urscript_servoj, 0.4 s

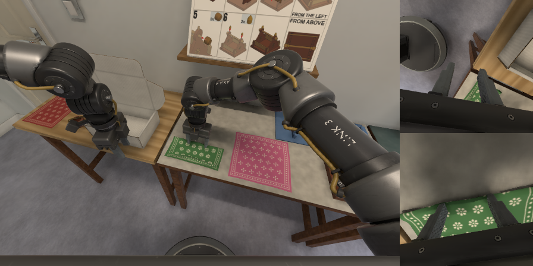R joints 94 -10 -124 66 -59 17 6, 560 12 15, 0 0 -100, -29 -96 0, 69. L joints 113 39 -115 126 -71 9 -96, 434 259 150, 0 0 -100, 100 -2 0, 41. Torso joints 708. Base. Head 0 50. Camera 127 1 599, 64 0 -77, 0 -100 0
servoj([1.6390, -0.1730, -2.1555, 1.1522, -1.0378, 0.2940, 0.1128]) # right
rq_move(94) # right
servoj([1.9786, 0.6739, -2.0138, 2.2060, -1.2367, 0.1508, -1.6701]) # left
rq_move(161) # left
set_torso([0.708])
set_base([0.000, 0.000, 0.0000])
set_head([0.0014, 0.8725])

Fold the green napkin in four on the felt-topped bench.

servoj([1.6291, -0.1746, -2.1507, 1.1398, -1.0438, 0.2887, 0.1038]) # right
rq_move(108) # right
servoj([1.9775, 0.6738, -2.0144, 2.2051, -1.2362, 0.1499, -1.6710]) # left
set_base([0.000, 0.000, 0.0005])
